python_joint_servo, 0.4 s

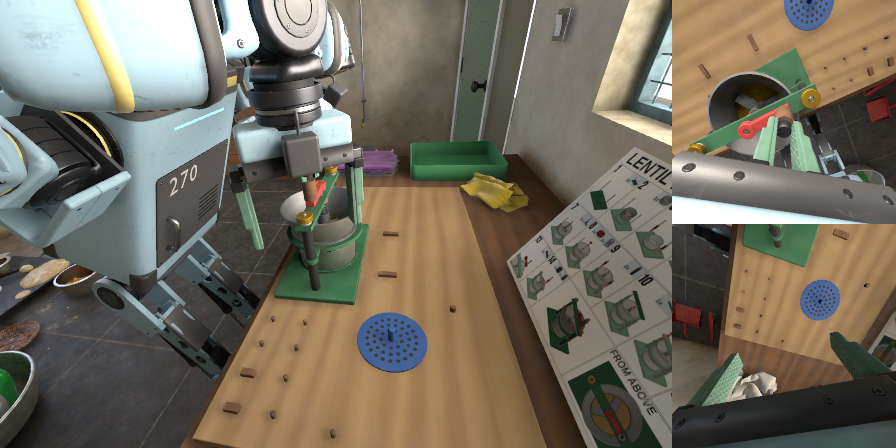R joints 150 53 -110 112 -69 90 115, 446 -266 1081, 1 -1 -100, 87 50 0, 110. L joints 129 3 -84 97 -76 94 -125, 386 -66 1066, 2 -1 -100, -64 -77 0, 17. Torso joints 424. Base. Camera 555 -554 1265, -21 83 -52, 98 20 -9
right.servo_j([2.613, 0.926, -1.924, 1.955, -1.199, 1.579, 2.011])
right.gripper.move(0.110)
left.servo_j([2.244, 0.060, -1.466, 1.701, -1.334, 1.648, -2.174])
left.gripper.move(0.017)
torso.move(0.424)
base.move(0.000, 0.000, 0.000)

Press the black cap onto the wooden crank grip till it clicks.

left.servo_j([2.241, 0.064, -1.464, 1.706, -1.333, 1.644, -2.173])
left.gripper.move(0.027)
